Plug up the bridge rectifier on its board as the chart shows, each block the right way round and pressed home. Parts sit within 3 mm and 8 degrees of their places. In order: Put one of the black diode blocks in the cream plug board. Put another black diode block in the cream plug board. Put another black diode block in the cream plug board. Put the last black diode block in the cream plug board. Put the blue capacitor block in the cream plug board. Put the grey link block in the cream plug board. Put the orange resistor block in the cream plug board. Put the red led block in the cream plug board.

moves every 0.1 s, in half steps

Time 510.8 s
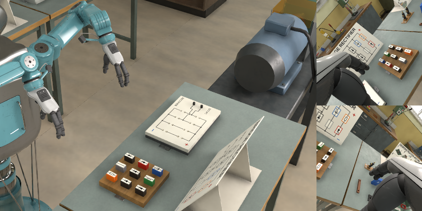C537 R421747546500600500567500426096t515488623i521606624m504606625e355700510 L468746621499600500433500574096t515512623i521394624m504394625e427720703

hold
B502504501
B507513505
B513525510
B519537515
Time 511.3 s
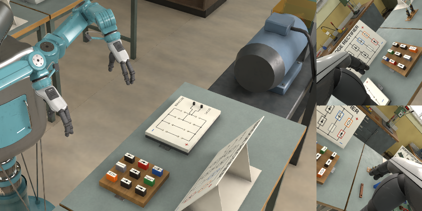C537 R431747550500600500568500427096t515488623i521606624m504606625e363700512 L476745625500600500431500573096t515512623i521394624m504394625e432720706

B523546518
B525551520
B526552520
B525549519
B522543517
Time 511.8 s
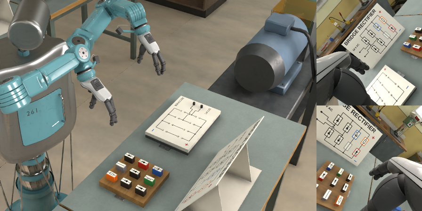C537 R466747567500600500574500432096t515488623i521606624m504606625e400700523 L505746645499600500426500567096t515512623i521394624m504394625e454720721

B517534514
B512523509
B506511504
hold
hold
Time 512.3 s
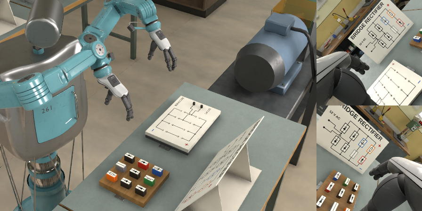C537 R476747572500600500575500434096t515488623i521606624m504606625e414700528 L513746651499600500425500566096t515512623i521394624m504394625e462720728

hold
hold
hold
hold
hold
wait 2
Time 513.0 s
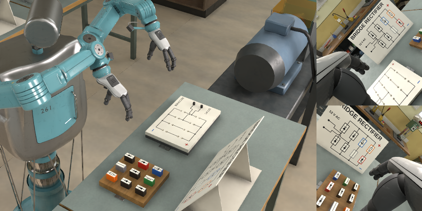C537 R475747572500600500575500434096t515488623i521606624m504606625e414700528 L513746651499600500425500566096t515512623i521394624m504394625e462720728

L500500498502502500500
L501504492504510501500
L505510481510522499500
L509518469514536500500e552498477
L510526457518550501500e565502471
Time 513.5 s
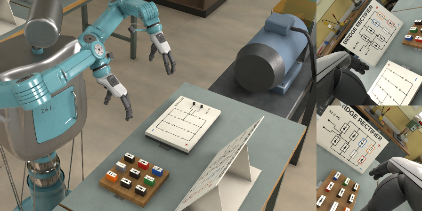C537 R475747572500600500575500434096t515488623i521606624m504606625e414700528 L514748648500600507436495577096t515512623i521394624m504394625e469720725

L510536449518560501500e579516461
L507546442516568502500e586530450
L503554438512572504500e583544448
L499562437505574507500
L495568439499572510500
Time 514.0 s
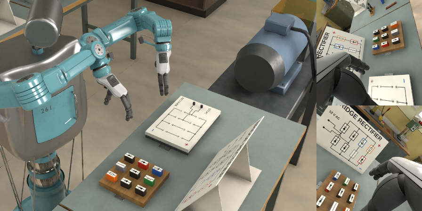C537 R475747572500600499575500434096t515488623i521606624m504606625e414700528 L515761632505598518494483598096t515512623i521394624m504394625e491730712

L488570444492568511500e548580447
L485566451486560510500e533584452
L484562461484548510500e518580462
L484552471485538508500e509566467
L487540480489528506500e501552480
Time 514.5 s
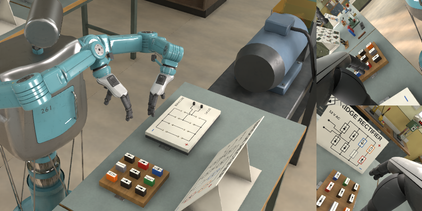C537 R475747572500600500575500434096t515488623i521606624m504606625e414700528 L511778620502600504545496589096t515512623i521394624m504394625e499751700

L492524489493516505500e500532486
L497510493
hold
L500500500500500500500
hold
Lt500499500i500501500m500501500
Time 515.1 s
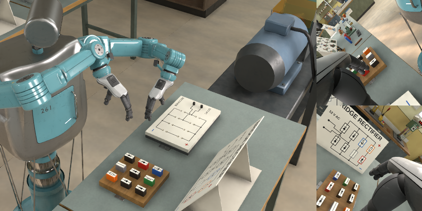C537 R475747572500600500575500434096t515488623i521606624m504606625e414700528 L510781618500600501552499585096t515512623i521394624m504394625e499756698

R495500493 L497500495t500494501i500506501m500507500
R487500482 L492502487t500489501i500511501m500512500
R469500463 L482506471t500485501i500514501m500512500
R452500444 L472510455t500487500i500512500m500512500
R436500426 L464518440t500488500i500511500m500512500
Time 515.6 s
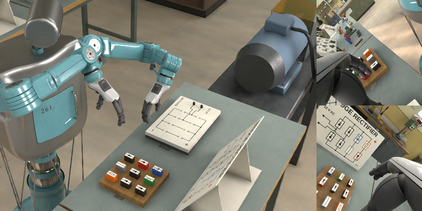C537 R467747563500600500575499434096t515488623i521606624m504606625e408700520 L506783611500600501552499586069t515495624i521412626m504410625e501759693

R428500414 L460526431t500487500i500511500m500512500
R424500410 L458532429t500487500i500511500m500512500
R422500412 L458536429t500489500i500512500m500512500
R422500412 L458540429498500500500t500499500i500502500m500501500
R422500410 L460542429i500501500m500501500
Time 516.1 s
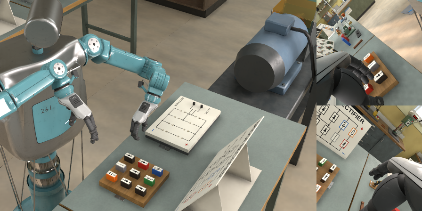C537 R446747538501600500575499434096t515488623i521606624m504606625e382705501 L494793591500600501552499585042t515482625i521425626m504424625e503770677

R427500416 L461542436t500498500i500503500m500503500
R436500426 L464540442m500505500
R454500445 L474532458t500495500
R471500465 L484520473t500493499i500505499m500502499
R486500484e474500500 L494512487t500499500i500500499m500501500
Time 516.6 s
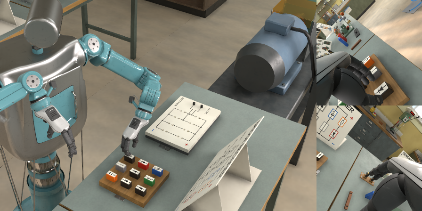C537 R433747523500600500575500434096t515488623i521606624m504606625e358713494 L487801579500600501552499586031t515476624i521431625m504429625e501778665

L499504496i500499500
Lt500502500
hold
Lt500501500i500499500m500499500
L498514502t500502500i500498500m500498500
L496532501t500499500i500501500m499500500
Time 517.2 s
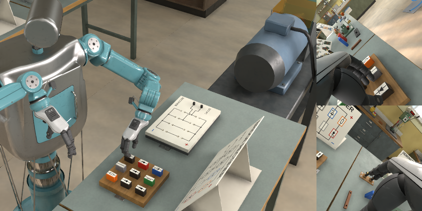C537 R433747523500600500575500434096t515488623i521606624m504606625e357713495 L487803579500600500552500585035t515478624i521428625m504428625e500778665

L498544502t500499500i500501500m500501500
L498550502
L498540502t500498500i500501500
L500522500t499500500m500501500
L500508500t500497500i500502500m500502500
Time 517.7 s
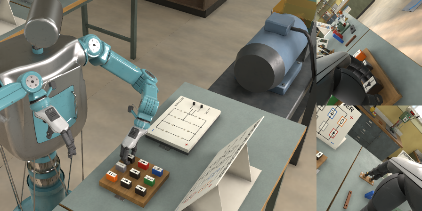C537 R433747523500600500575500434096t515488623i521606624m504606625e357713495 L486813580500600500552500585033t515477624i521429625m504429625e497782667

Lt500500501i500501500m500501500
L500500500t500499500
Lt500497500i500504500m500504500
Lt500494500i500505500m500505500
Li500505500m500505500
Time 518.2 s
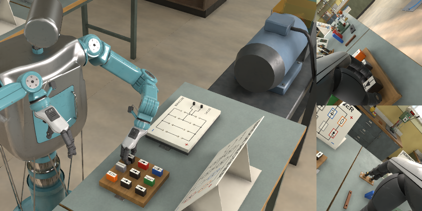C537 R433747523500600500575500434096t515488623i521606624m504606625e357713495 L486813580500600500552500585025t515473625i521433625m504433625e497782668

Lt500495500i500505500m500505500
Lt500495500i500500499m500500499
Lt500495500i500499500m500499500
Lt500498499i500503499m500502499
Lt501493498i500509499m500506499
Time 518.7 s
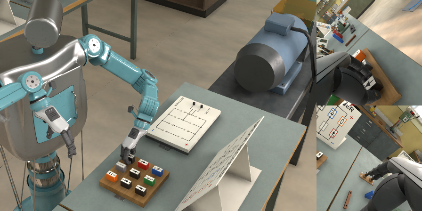C537 R433747523500600500575500434096t515488623i521606624m504606625e357713495 L486813580500600500552500585018t515468625i521435625m504435625e497782667

Lt501487496i499513497m500508498
Lt501484494i499513496m500508497
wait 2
Lm501506498
L502496502
L502486502
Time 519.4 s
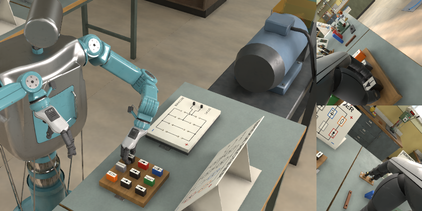C537 R433747523500600500575500434096t515488623i521606624m504606625e357713495 L486813579500600500552500585016t515468624i521437625m504436625e497782667

L502470502
L502456502
L505448505
L505450505
L504472503
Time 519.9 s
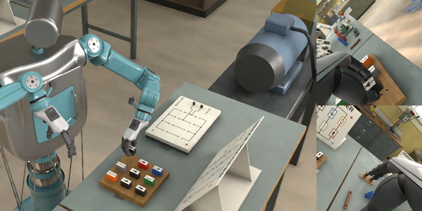C537 R433747523500600500575500434096t515488623i521606624m504606625e357713495 L487802580500600500552500586016t515468624i521437625m505437625e500778666

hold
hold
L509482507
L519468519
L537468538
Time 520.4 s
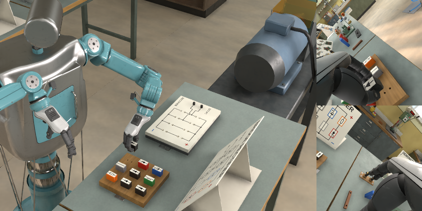C537 R433747523500600500575500434096t515488623i521606624m504606625e357713495 L489797582500600500552500586016t515468624i521437625m505437625e502775667

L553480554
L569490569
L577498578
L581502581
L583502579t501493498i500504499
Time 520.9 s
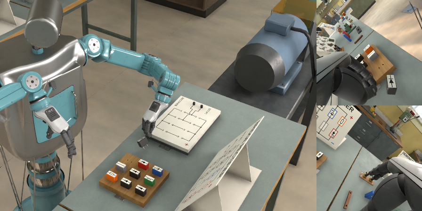C537 R433747523500600500575500434096t515488623i521606624m504606625e357713495 L507795601500600500552500585000t516456620i520446623m505442623e501767684

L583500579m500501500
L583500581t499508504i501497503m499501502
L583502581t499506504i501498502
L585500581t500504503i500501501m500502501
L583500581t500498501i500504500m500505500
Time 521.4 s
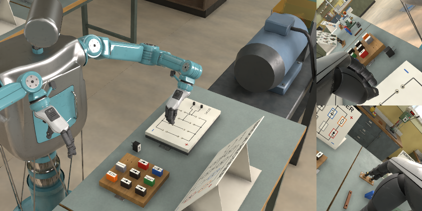C537 R433747523500600500575500434096t515488623i521606624m504606625e357713495 L530795623499600500552501585003t515462624i521444625m504443625e500760693

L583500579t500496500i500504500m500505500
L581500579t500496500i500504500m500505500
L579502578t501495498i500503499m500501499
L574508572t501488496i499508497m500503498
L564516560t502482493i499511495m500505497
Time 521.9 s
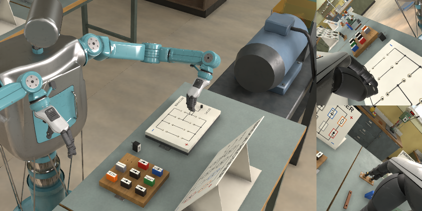C537 R433747523500600500575500434096t515488623i521606624m504606625e357713495 L552795644499600499552501586000t515457624i521448625m504449624e504757688

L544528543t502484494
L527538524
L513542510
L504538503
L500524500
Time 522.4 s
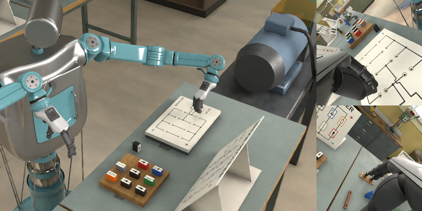C537 R433747523500600500575500434096t515488623i521606624m504606625e357713495 L559805650499600500552500585000t514455623i522448625m504450624e507757682

hold
L500502500
hold
L500498498m501503499
L500486498t502495497i499503498m500497500
L500474500t501511500i500490500m500486501
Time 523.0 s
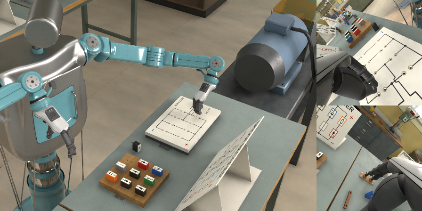C537 R433747523500600500575500434096t515488623i521606624m504606625e357713495 L559805650500600500552500585000t514455623i522448625m504449624e507757682

L500458502t501523502i500483501m500480502
L498448498t500523502i500482501m500484501
L491450491503500505500i500488500m500490500
L481460481505500509500
L461478464510502516500e502496502
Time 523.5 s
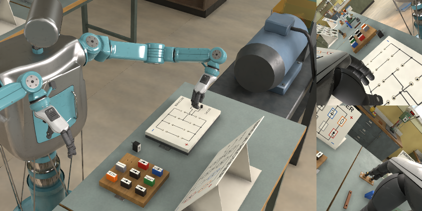C537 R433747523500600500575500434096t515488623i521606624m504606625e357713495 L557793648497600502552499585036t515479625i522428625m504428625e507754683

L443494447515504522500e503500496
L429500433518504527500e506502487
L418500423522504532500e507500479
L413502420521506533500e508502471
L413502418521506535500e510508457
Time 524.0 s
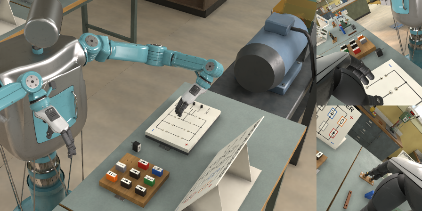C537 R433747523500600500575500434096t515488623i521606624m504606625e357713495 L536792631473594521556497583037t515480625i522428625m504428625e508754679

L415504419521504535500e512508449
L415508419521504535500e508512445
L415522419521504533500
L417536419521504533500
L424552428520504531500
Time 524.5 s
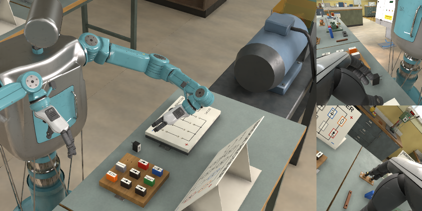C537 R433747523500600500575500434096t515488623i521606624m504606625e357713495 L512796610447574541560499580037t515480625i522428625m504428625e510760662

L434562440517504525500
L452560456511502518500
L470552473506502511500
L486540486
L495528495500500500500
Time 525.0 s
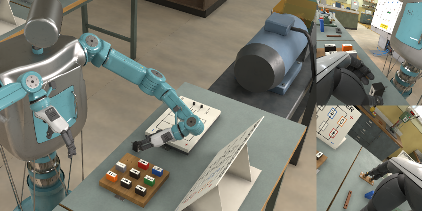C537 R433747523500600500575500434096t515488623i521606624m504606625e357713495 L500809600438561550563500578037t515480625i522428625m504428625e505769649

L500514500
hold
hold
hold
L487506494500498500500
L473512490500496500500
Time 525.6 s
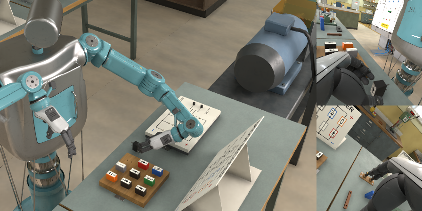C537 R433747523500600500575500434096t515488623i521606624m504606625e357713495 L499812599438561549562500578037t515480625i522428625m504428625e505770649

L469520502
L472524514e498510530
L482518513
L491510507
L495504503
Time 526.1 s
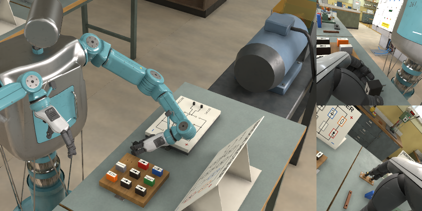C537 R433747523500600500575500434096t515488623i521606624m504606625e357713495 L493816601438561548561500579037t515480625i522428625m504428625e504773654

hold
hold
Lt500495499i500502500m500503500
Lt500493499i500504500m500505500
Lt500494500
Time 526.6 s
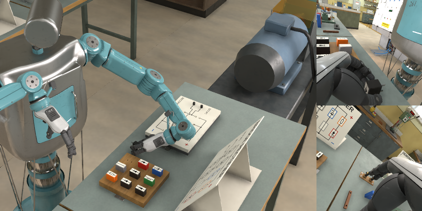C537 R433747523500600500575500434096t515488623i521606624m504606625e357713495 L493816601438561548561500579029t515475624i522430625m504431625e504773654

Li500504500m500505500
Lt500497500i500504500m500505500
Lt500496500i500504500m500505500
Lt500496500i500504500m500505500
Lt500496500i500504500m500505500
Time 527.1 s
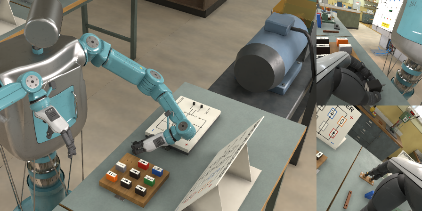C537 R433747523500600500575500434096t515488623i521606624m504606625e357713495 L493816601438561548561500579019t515471625i522436625m504437626e504773654

Lt500501500i500504500m501500500
Li500502500
Lt501492498i499502499m500503499
Lt501484496i499506498m500506498
Lt502480494i499509497m500507497
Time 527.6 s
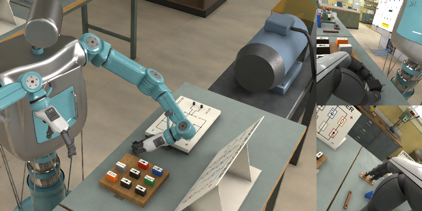C537 R433747523500600500575500434096t515488623i521606624m504606625e357713495 L493816601438561548561500579016t515469624i521438625m504438626e504773654

Lt501482495m500507497
Li500510497
L500498500
L500488500
L500474500
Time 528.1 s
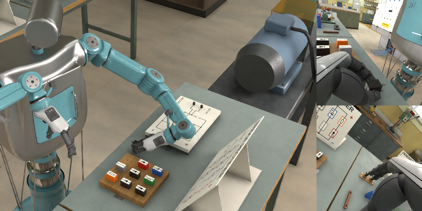C537 R433747523500600500575500434096t515488623i521606624m504606625e357713495 L493815601438561548561500579016t515469624i521438625m504438625e504773655

L500458500
L502446500
L509432507497500495500
L518424517492498489500
L536428532485498478500
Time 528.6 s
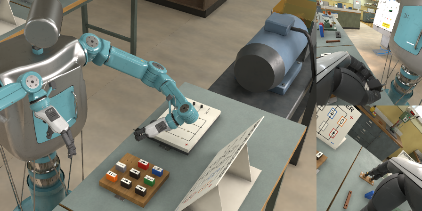C537 R433747523500600500575500434096t515488623i521606624m504606625e357713495 L496798604442568545560499580016t515469624i521438625m504438625e507767661

L554438544478498468500
L566462558472498459500
L575484566468500455500e495454588
L579494570469500453500
L579496570469498451500
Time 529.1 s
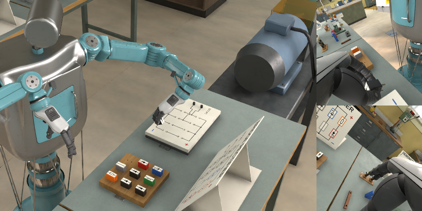C537 R433747523500600500575500434096t515488623i521606624m504606625e357713495 L516792619475594521559498581016t515469624i521438625m504438625e507755682

L579498570467498451500
L579498570467498451500
L577500570467498451500t500484494
L574502572467500451500
L574502572467500451500
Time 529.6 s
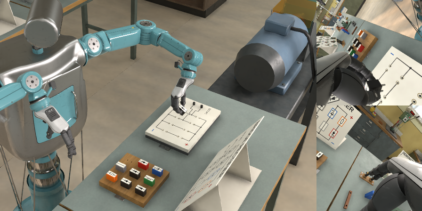C537 R433747523500600500575500434096t515488623i521606624m504606625e357713495 L539792637520597490556497583016t515469624i521438625m504438625e496741706

L575506570467498451500
L570522563470498455500
L561538555474498460500
L545548539482500471500
L529548524490500482500
